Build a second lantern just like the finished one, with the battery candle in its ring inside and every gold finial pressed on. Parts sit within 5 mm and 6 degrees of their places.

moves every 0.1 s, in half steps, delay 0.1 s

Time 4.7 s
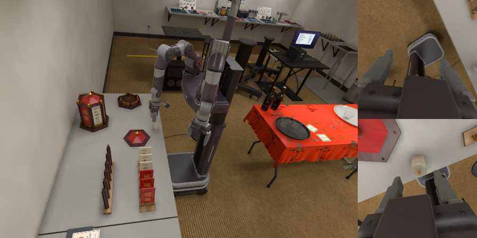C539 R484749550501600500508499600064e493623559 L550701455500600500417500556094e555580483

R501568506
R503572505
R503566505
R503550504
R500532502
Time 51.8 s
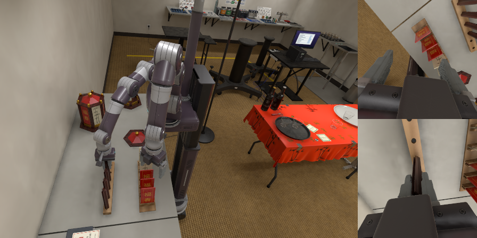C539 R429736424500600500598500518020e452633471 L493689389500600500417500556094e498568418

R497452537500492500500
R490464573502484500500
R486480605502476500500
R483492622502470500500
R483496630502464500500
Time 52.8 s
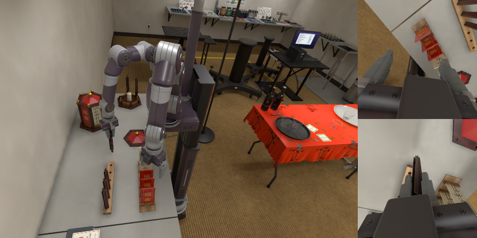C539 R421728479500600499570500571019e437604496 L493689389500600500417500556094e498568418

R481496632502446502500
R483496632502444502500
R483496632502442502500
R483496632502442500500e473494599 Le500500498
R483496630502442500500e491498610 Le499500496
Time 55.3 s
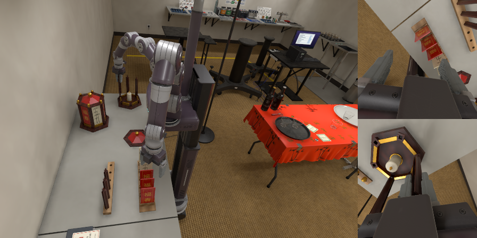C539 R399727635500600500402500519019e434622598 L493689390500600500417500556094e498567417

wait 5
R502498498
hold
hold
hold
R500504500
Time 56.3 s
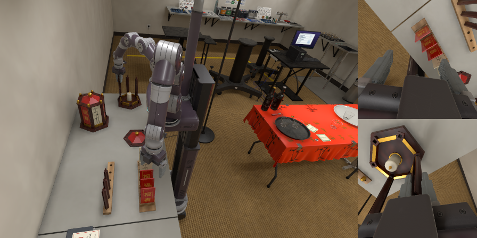C539 R399727635499600501402499519019e434621598 L493689390500600500417500556094e498567417

R500512502500502500500
R500514502
R502512502
R502510500500500500500
R502510498
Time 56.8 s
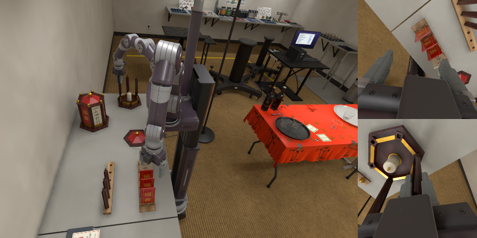C539 R399730635500600500402500520019e434625599 L493689390500600500417500556094e498567417

hold
hold
hold
R502504500
R502512500
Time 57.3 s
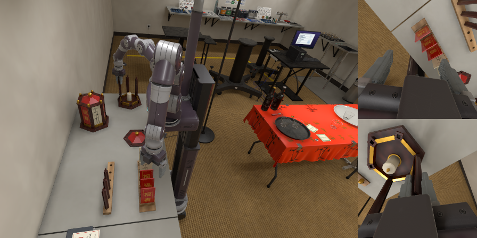C539 R399732635500600500402500520019e434626599 L493689390500600500417500556094e498567417

R502514500
R502514500500500500521
hold
hold
R502498498
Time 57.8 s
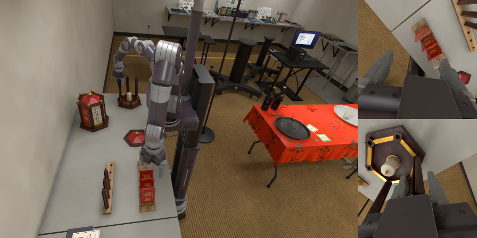C539 R399735635500600500402500520040e434629599 L493689390500600500417500556094e498567417

hold
hold
hold
R502480500
R502460500
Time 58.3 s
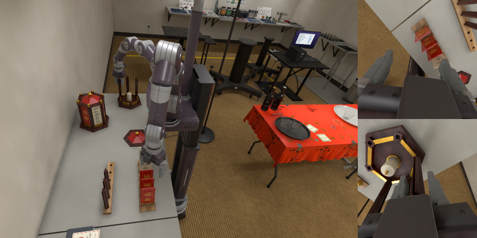C539 R399734635500600500402500520040e434628599 L493689390500600500417500556094e498567417

R502440498
R503430495
R504422489
R506426476
R510448447500498500500
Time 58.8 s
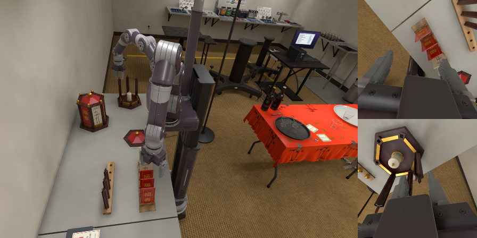C539 R400716633499600501402499520040e436611596 L493689390500600500417500556094e498567417

R514474418
R518490395498496498500
R521498380498494498500
R522500373500494498500
R522502373500492498500
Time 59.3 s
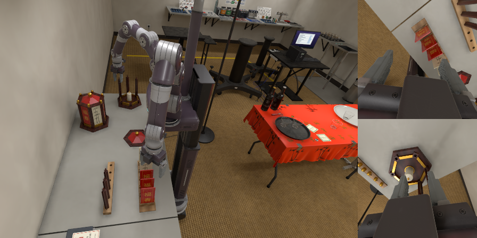C539 R404713605500600501401500516040e435597581 L493689390500600500417500556094e498567417

R522502375498492500500
R523502377498492500500
R524504375498492498500
R522504375498492498500
R522502375498492500500
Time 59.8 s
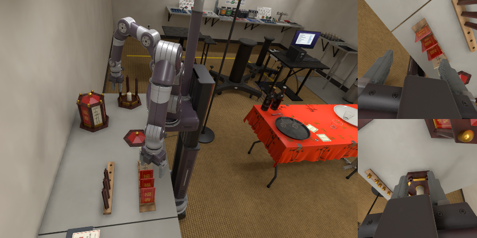C539 R410714571500600502400500508040e433591562 L493689389500600500417500556094e498567417

R522502375496490501500
R522504375496490501500
R524504375498490498500
R522502375498490498500
R522502373498490500500
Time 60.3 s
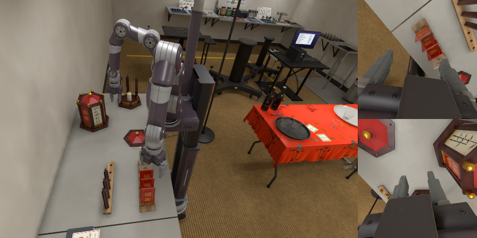C539 R415714538500600501400500500040e432589539 L493689389500600500417500556094e498567417

R524504373498490500500
R524504373496492499500
R524504375496492499500
R522502375498490498500
R524502375498490498500
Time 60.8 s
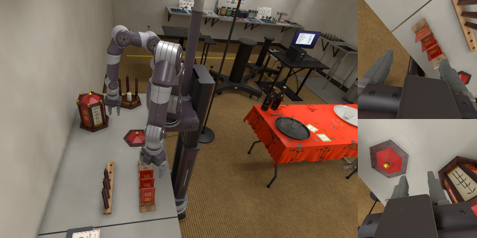C539 R422716501500600502400500490040e438591514 L493689389500600500417500556094e498567417

R524502375496492501500
R525502377496492501500
R524502375496492499500
R522502375496494499500
R523502379498494498500
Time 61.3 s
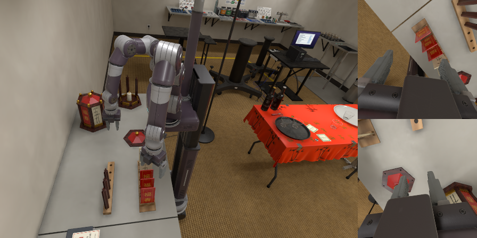C539 R427716471499600501401499484040e447596494 L493689389500600500417500556094e498567417

R522502384498494498500
R520502394
R515500422496496499500
R510500449
R505500475
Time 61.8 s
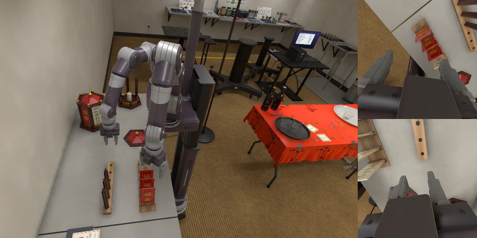C539 R431717446500600501402500481040e452604483 L493689389500600500417500556094e498567417

R503498493498500500500
hold
hold
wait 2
R500500502
R499500504
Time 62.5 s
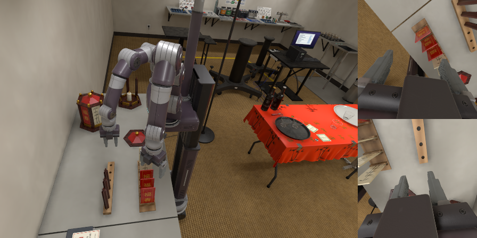C539 R431717445500600500402500481040e453604483 L493689389500600500417500556094e498567417

hold
hold
hold
B501503500
B502513499
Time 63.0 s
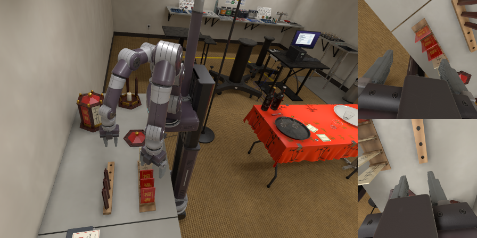C539 R431717445500600500402500481040e452605482 L493689389500600500417500556094e498567416

B504526499
B506538498
B507546498
B508550498
B508549498
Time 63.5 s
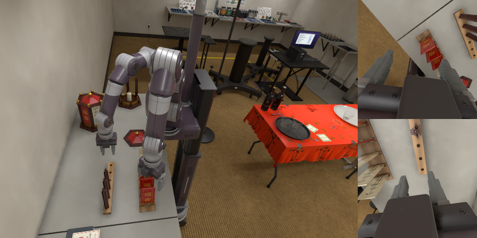C539 R432717424500600500402500481040e453605462 L493689367500600500418500557094e498567395

B507544498
B505534499
R502496512 B503522499
hold
hold
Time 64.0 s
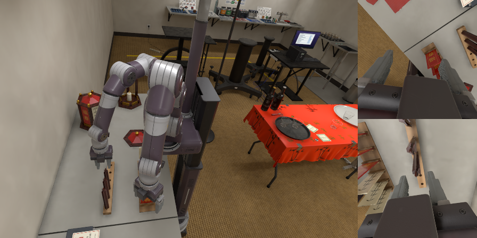C539 R432717409500600500402500482040e453604446 L493689351500600500418500557094e498567381

hold
hold
hold
hold
hold
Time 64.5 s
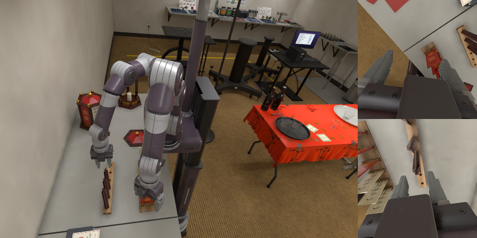C539 R432717409500600500402500482040e454605446 L493689352500600500418500557094e498567380

hold
hold
hold
R502514502
R502532502
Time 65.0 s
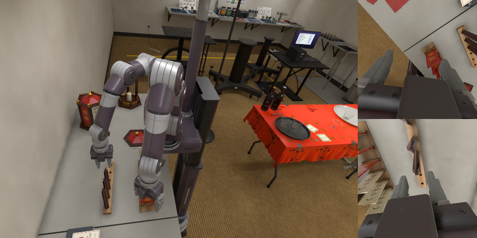C539 R432718410500600500402500482040e453605446 L493689353500600500418500557094e498567380

R503550504500498500500
R501564506
R502570508
R501566506
R502552502
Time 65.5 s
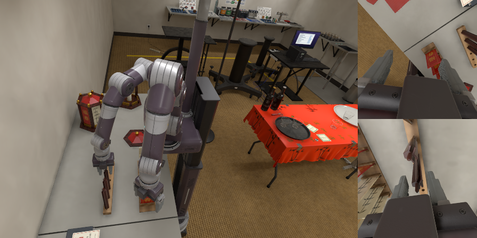C539 R432735410500600501402500481040e451619442 L493689352500600500418500557094e498567380

R502534502
R500514502
R501502504
hold
R502498502500500500460
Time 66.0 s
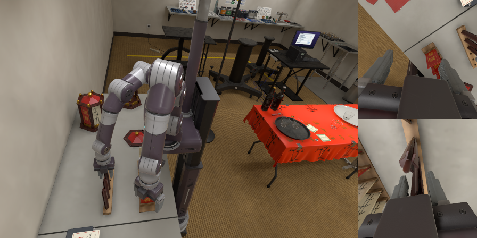C539 R432740410500600500402500481040e451623442 L493689352500600500418500557094e498567380

hold
R500500502
hold
hold
hold
R501480504
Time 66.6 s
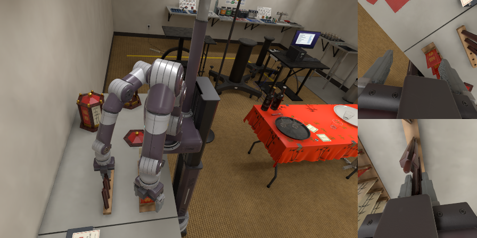C539 R432740410500600500402500481019e451623442 L493689352500600500418500557094e498567380

R502462508
R502452522
R502454542
R503466575500502500500
R505482607500504500500
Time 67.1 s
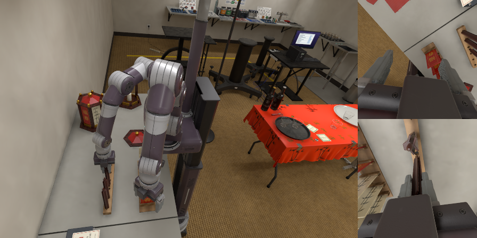C539 R432730417500600499402500481019e450610447 L493689352500600500418500557094e498567380

R505492626502506500500
R506496631502506500500
R506496633502504500500
R506496633502506500500
R506496633502506500500e479488582 Le500500498
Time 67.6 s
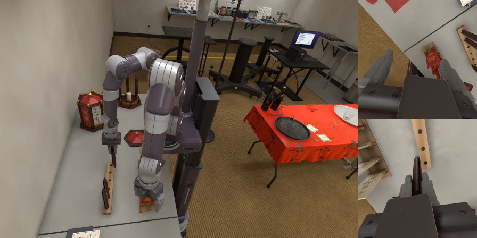C539 R434728451500600499401500486019e443602464 L493689352500600500418500557094e498567380

R506496633502506500500e497494600 Le499500496
R506496635500508500500e508498613 Le499500496
R509496637500508500500e515498615 Le499500496
R506496635500508498500e521500616 Le499500496
R504496634500508498500e531500616 Le499500496
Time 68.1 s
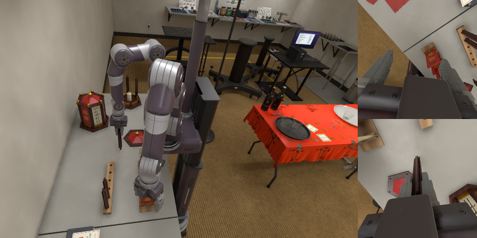C539 R436727490499600500400499493019e443601492 L493689352500600500418500557094e498567379

R501494630500508498500
R504494632500508498500
R502494632498508498500
R498492633500508500500
R497492639504508501500
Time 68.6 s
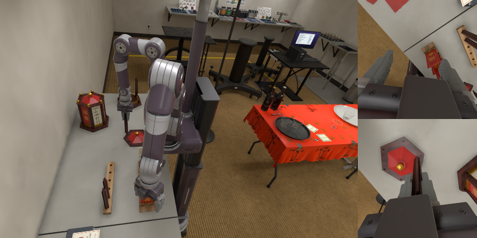C539 R437727521500600497400500500019e440600525 L493689352500600500418500557094e498567379

R501492638504508499500
R503490638502508500500
R501492636504508499500
R501494636504508499500 Le502504508
R501492638502508500500
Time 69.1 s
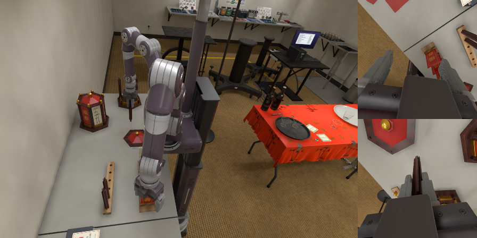C539 R438726556500600498400500508019e443598556 L493689353500600500418500557094e498567380

R502494644502508500500e585534508 Le500500502
R502494644500506500500
R500482645497508505500
R503478646495506507500
R505492638500504502500
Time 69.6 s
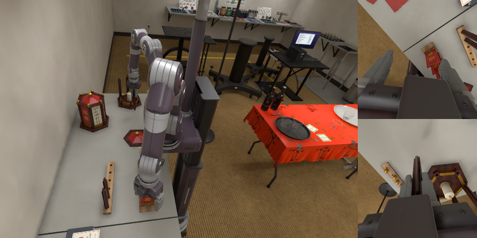C539 R439724593500600498401500515020e457608565 L493689353500600500418500557094e498567380

R504500634502506500500
R503504620
R504506601504504501500e523602512 Le500500498
R503508569e515586503 Le499500496
R503506538e505544513
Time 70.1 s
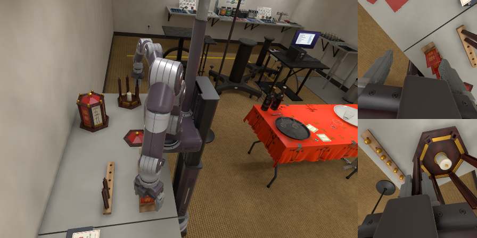C539 R440726624500600498402500518019e462628573 L493688353500600500418500557094e498567380

R500504518502500500500
hold
hold
R500498500
hold
